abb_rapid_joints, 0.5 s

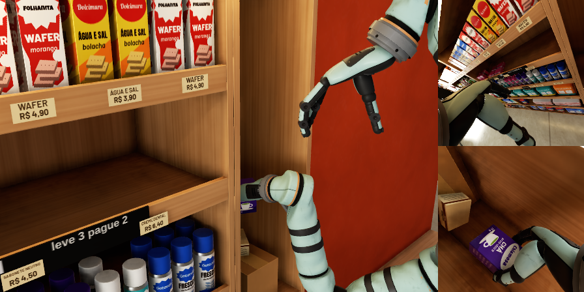R joints 49 18 27 114 117 110 63, 473 -510 301, 10 -96 -25, 99 13 -10, 56, tips 12 6 104, 17 74 105, 3 74 105. L joints 153 18 -71 25 160 -151 106, 341 -45 596, 0 0 -100, -100 0 0, 81, tips 13 10 103, 18 -89 104, 3 -89 105. Torso joints 460. Camera 482 565 765, 5 -95 -31, -100 -4 -2
T_ROB_R: MoveAbsJ [48.7,17.8,27.4,114.1,117.0,109.8,63.0], vmax, fine, tool0;
T_ROB_R: g_MoveTo 56.2;
T_ROB_R: Set_thumb [12.2,5.6,104.3];
T_ROB_R: Set_index [17.4,74.5,105.0];
T_ROB_R: Set_middle [3.4,74.5,105.0];
T_ROB_L: MoveAbsJ [153.4,18.0,-71.2,24.5,159.7,-150.9,105.6], vmax, fine, tool0;
T_ROB_L: g_MoveTo 80.6;
T_ROB_L: Set_thumb [12.7,10.3,103.3];
T_ROB_L: Set_index [17.8,-89.0,104.3];
T_ROB_L: Set_middle [3.4,-89.5,105.3];
Set_torso [459.9];

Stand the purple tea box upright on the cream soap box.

T_ROB_R: MoveAbsJ [42.5,16.4,28.5,110.2,124.3,97.5,72.8], vmax, fine, tool0;
T_ROB_R: g_MoveTo 41.3;
T_ROB_R: Set_thumb [13.2,16.6,104.3];
T_ROB_R: Set_index [17.7,66.8,105.1];
T_ROB_R: Set_middle [3.5,71.1,105.3];
T_ROB_L: MoveAbsJ [153.4,17.9,-71.2,24.4,159.7,-151.0,105.6], vmax, fine, tool0;
